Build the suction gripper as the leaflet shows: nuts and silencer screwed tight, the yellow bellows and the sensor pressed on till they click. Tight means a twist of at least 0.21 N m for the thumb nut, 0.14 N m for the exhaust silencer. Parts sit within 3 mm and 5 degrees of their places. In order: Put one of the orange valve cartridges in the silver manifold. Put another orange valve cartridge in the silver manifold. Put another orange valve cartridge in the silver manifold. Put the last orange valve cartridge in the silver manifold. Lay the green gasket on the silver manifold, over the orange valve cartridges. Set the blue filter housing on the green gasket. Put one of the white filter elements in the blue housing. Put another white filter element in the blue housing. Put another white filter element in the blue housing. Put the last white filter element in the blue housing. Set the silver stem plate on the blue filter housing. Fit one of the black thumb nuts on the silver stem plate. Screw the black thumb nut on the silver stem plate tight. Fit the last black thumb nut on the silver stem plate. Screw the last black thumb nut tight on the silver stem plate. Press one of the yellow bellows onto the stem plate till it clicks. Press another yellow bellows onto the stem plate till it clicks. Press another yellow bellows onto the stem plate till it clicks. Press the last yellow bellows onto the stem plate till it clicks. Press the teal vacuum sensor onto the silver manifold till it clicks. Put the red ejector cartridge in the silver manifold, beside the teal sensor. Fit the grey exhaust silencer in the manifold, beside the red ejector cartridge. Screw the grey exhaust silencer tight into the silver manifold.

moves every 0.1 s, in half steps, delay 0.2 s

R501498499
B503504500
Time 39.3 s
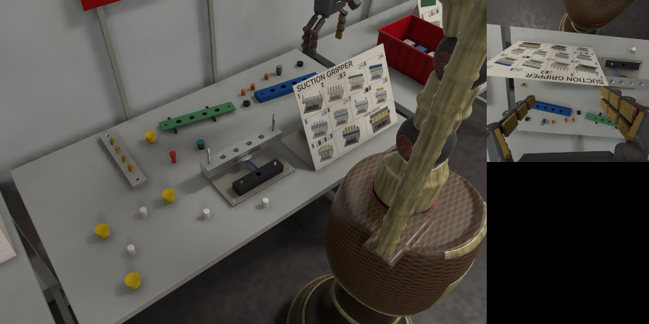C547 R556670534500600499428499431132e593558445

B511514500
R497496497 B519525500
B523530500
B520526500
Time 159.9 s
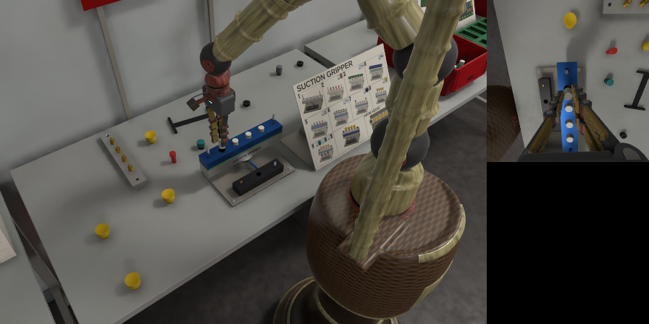C547 R477714478500600500441500581019e545572444

R501506501
R503506500
R504508498
R503508500
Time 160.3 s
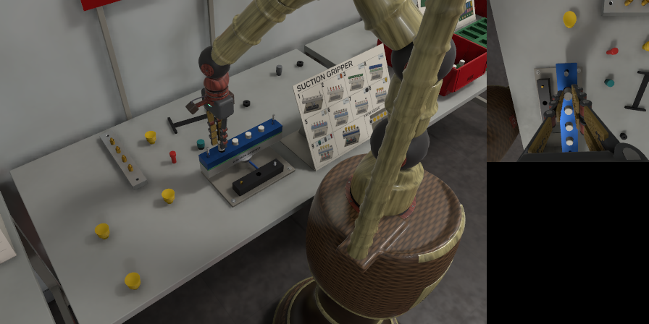C547 R477716478500600501441500581019e544573445

R503508500
R503508500
R503506500
R503508500
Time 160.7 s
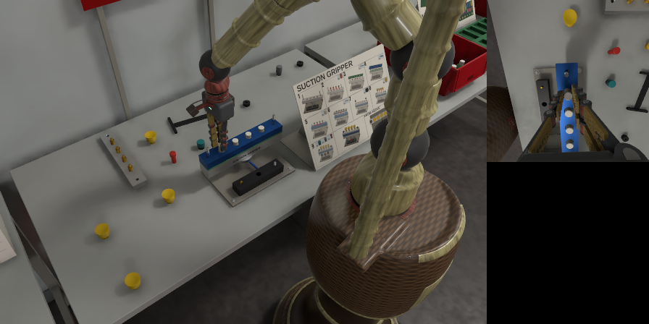C547 R477718478500600501441500581019e543574446

R503508500
R503506500
hold
hold
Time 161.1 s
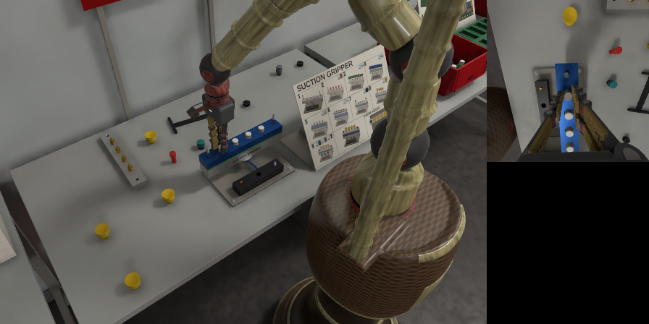C547 R477721478500600501441500581019e541575446

hold
R503496500500500500540
R503496500500500500540
R503498500500500500540
R503498500501500501540
R503496500501500501540
R503496500500500500540
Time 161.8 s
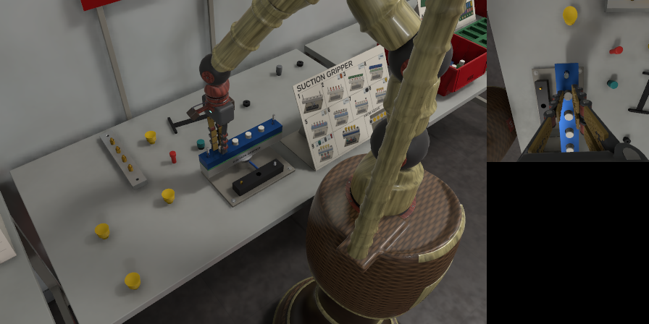C547 R477721478500600501441499581021e541575446

R503496500500500500540
R503498500500500500533
hold
hold
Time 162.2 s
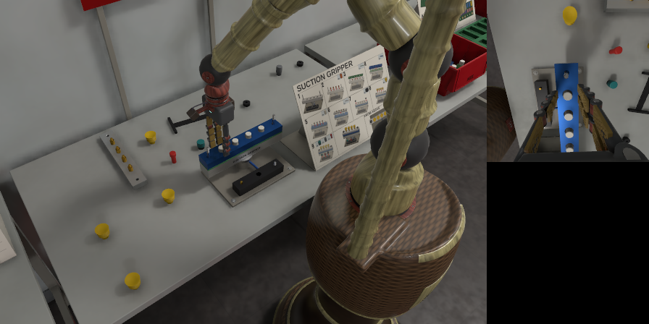C547 R477721478500600501441499581053e541575446

hold
hold
R503494500
R503492500
R501478501
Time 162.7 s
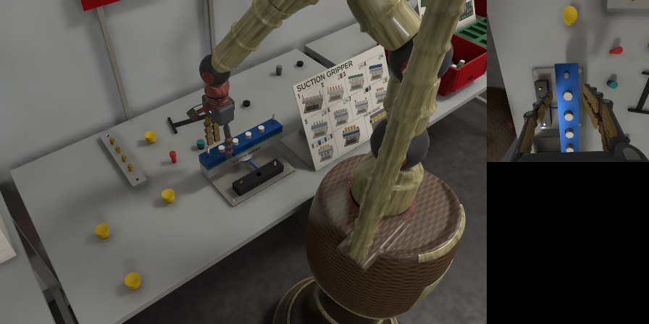C547 R477721478500600501441499581068e541575446

R499458501500498500500
R485440505500490500500
R461432511500478500500
R434442516500468500500
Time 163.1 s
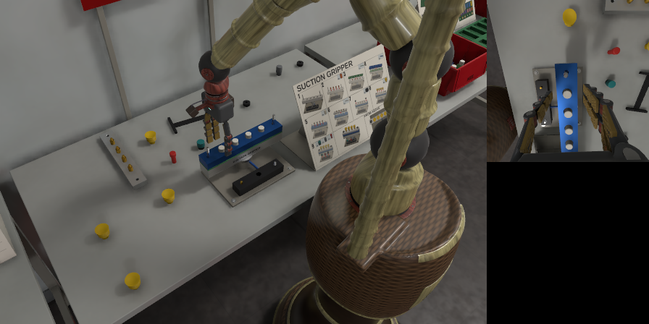C547 R476716478500600501440499580068e544572444

R417464520500460500500
R413488522499456499500
R411504522499454499500
R413518522500454500500
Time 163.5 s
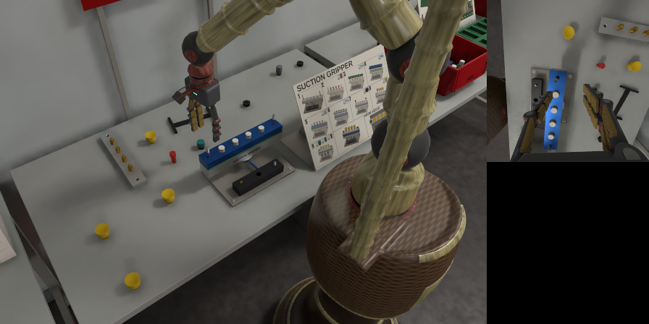C547 R462706481500600501423499563068e537575447

R415530520500456503500
R417534520500456503500
R416536521500456503500
R416538521500456503500
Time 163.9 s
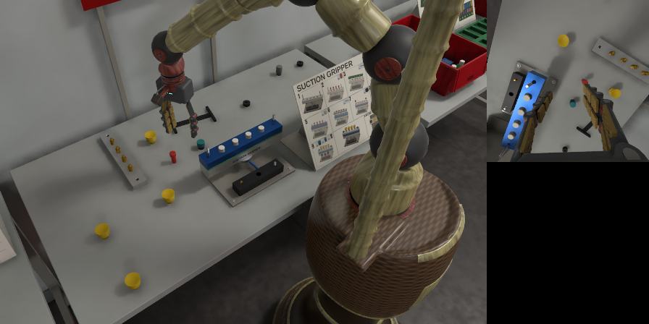C547 R443711486501600500406501535068e522585452

R417538520500456503500
R417536520500456503500
R417536520501456501500
R416538521501458501500
